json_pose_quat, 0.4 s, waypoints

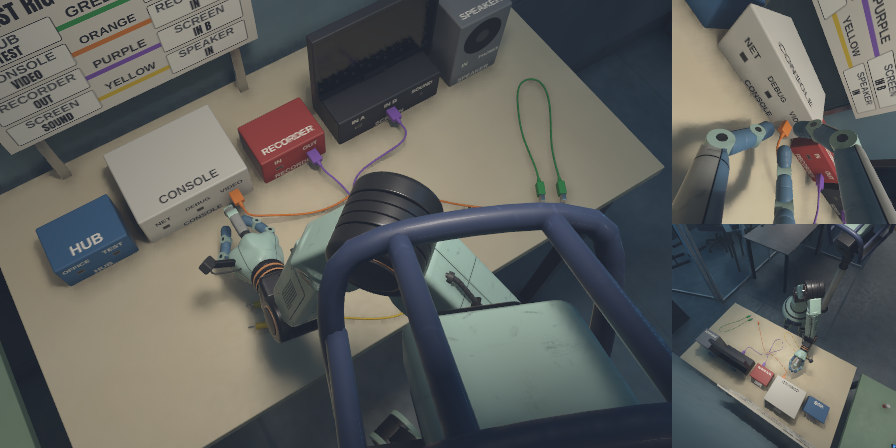R 516 138 82, 91 -16 -39, 4 -89 46, 26, tips 0 -21 146, 18 10 147, -18 11 147. Base. Camera 11 304 1113, 34 -26 -90, -65 -76 -2
{"arm": {"position": [0.516, 0.138, 0.082], "rotation": [0.189, 0.822, 0.144, 0.518], "gripper": 0.026, "thumb": [0.000, -0.021, 0.146], "index": [0.018, 0.010, 0.147], "middle": [-0.018, 0.011, 0.147]}, "base": [0.000, 0.000, 0.000]}

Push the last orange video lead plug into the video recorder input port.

{"arm": {"position": [0.502, 0.131, 0.104], "rotation": [0.166, 0.826, 0.081, 0.533]}}
